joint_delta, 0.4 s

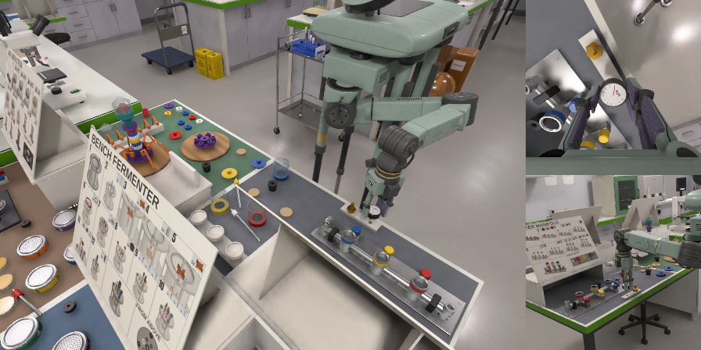R joints -116 101 77 125 73 94 110, 461 299 68, 0 0 -100, -87 50 -1, 42. Torso joints 580. Base. Camera 1098 486 729, -52 -54 -66, -71 70 -2

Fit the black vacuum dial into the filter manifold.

R504504494485493507509490
